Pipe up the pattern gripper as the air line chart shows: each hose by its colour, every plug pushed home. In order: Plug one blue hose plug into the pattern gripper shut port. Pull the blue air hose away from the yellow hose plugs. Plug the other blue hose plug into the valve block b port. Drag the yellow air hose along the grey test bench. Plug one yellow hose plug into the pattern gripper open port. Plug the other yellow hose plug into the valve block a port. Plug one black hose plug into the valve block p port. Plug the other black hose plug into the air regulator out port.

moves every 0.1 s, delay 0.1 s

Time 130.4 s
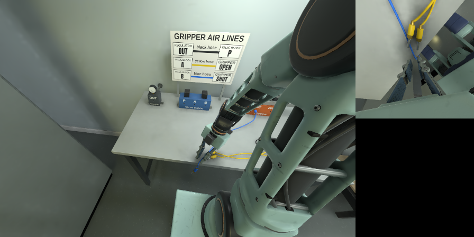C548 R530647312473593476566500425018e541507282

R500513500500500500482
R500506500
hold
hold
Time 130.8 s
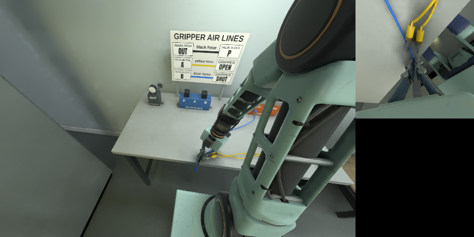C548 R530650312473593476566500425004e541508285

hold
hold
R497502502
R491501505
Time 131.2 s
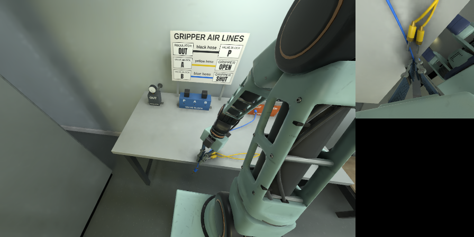C548 R530650312473593476566499425004e541508285

R484498509
R483493510500501501500
R485486510500502501500
R488475513500505501500
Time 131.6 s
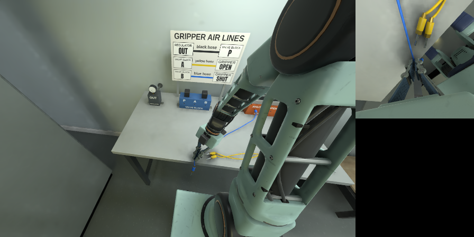C548 R524647316472593476565500424003e539507283

R489466515499507501500
R489462517499508501500
R489462518499509502500
R490465523499513503500
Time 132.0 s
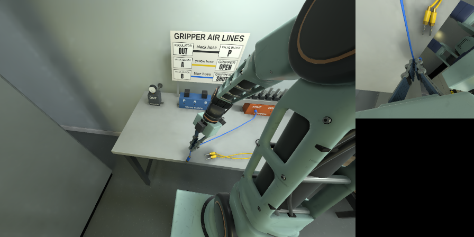C548 R519631323469593480555500417003e538504274

R492471529498518503500
R494481534498522504500
R497491536499525504500
R499497536500526504500
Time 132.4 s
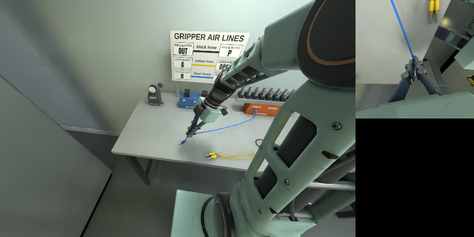C548 R516622338460591489526500403003e539505275

R500500536500526503500
R500500536500526503500
R500501535500525503500
R501500535501525503500
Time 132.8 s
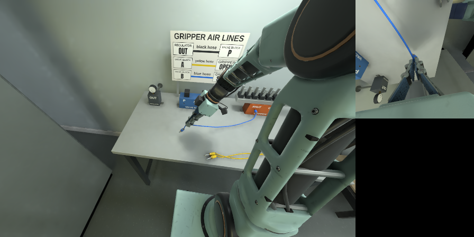C548 R516623353455589505487499401003e539506280

R501501535501526503500
R501501534502526503500
R503504532502524502500
R508511520501520502500
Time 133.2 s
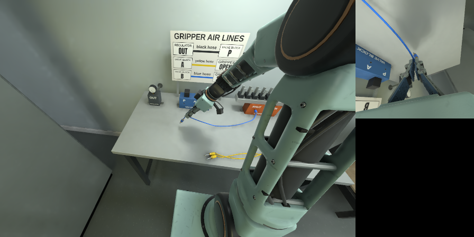C548 R517624368457587523452499413003e539507283

R513519507501514501500
R517523495501508500500
R518525489501504500500
R515526489
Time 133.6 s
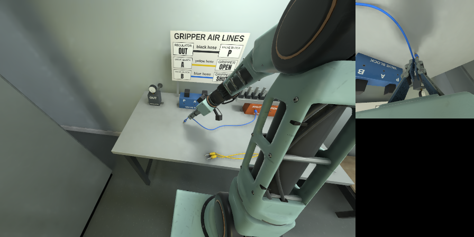C548 R524633368460586531439500421003e541508286

R512527490500501499500
R509527492e504507516
R508526494
R505523496
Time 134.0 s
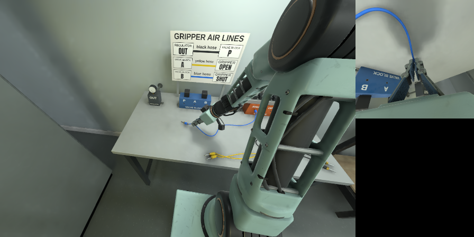C548 R528645364460586531439500421003e544511293

R503518498
R502511499
hold
hold
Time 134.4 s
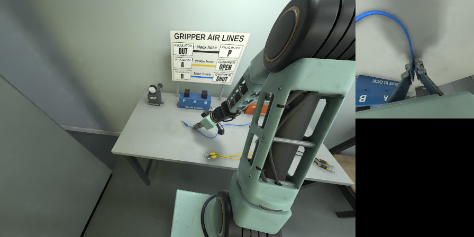C548 R529650363460586531439500421003e546514297

hold
R500500500500500500540
R500500500500500500540
R500500500500500500540
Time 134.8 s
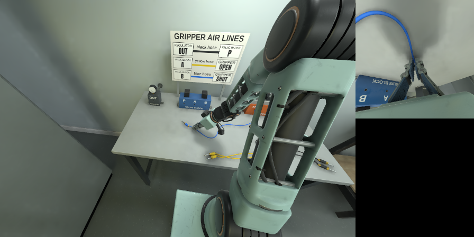C548 R529650363460587531439500421011e546514297

R499500500500500500540
R499500500500500500538
hold
hold
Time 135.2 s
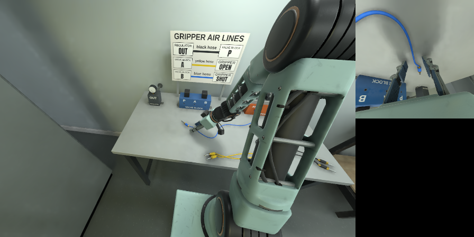C548 R529650363460587531439500421061e546513297

hold
R501498500
R500496500
R500496500
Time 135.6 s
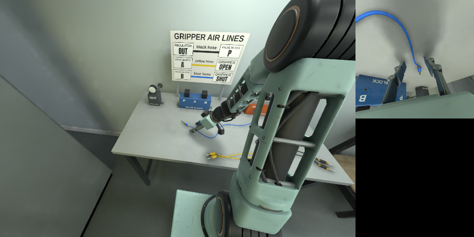C548 R529649363460587531439500421061e545513296

hold
hold
hold
R492500503500503500484
R485499505500506500500
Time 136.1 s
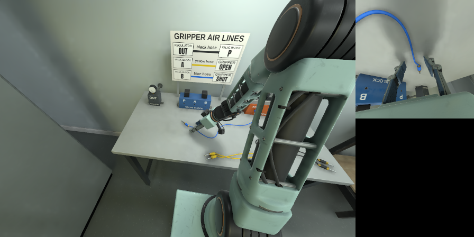C548 R529649363461587531438500421061e545513296

R480499508499507500500
R480500510499507501500
R482501511
R486501511
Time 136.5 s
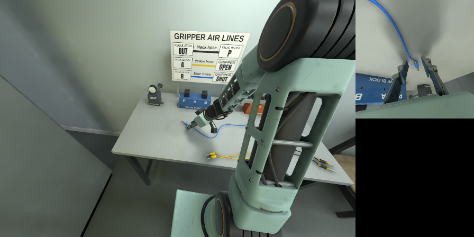C548 R520649367463587534431499428045e541513296

R493503508
R497506503
hold
hold
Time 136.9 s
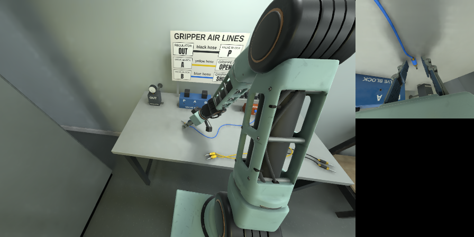C548 R517650370464587534431499428044e541514299

R500502500500501500500
hold
hold
R500501500
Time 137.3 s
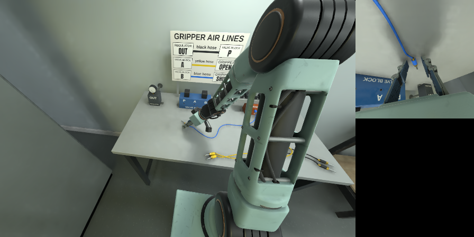C548 R517650370464586535430500428044e541514299

R500501500500500500490
R500501500500500500460
R500501500500500500490
R499500500500499500466
hold
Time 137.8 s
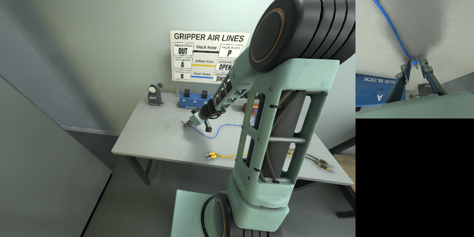C548 R517650370464586535430500428032e541514298

R500500500
hold
hold
hold
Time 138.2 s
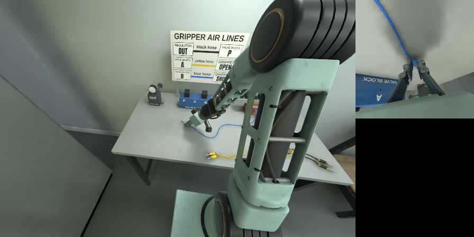C548 R517650370464586535431500428014e541514298

hold
R501499500
R502490501500501500500
R505479503499502500500
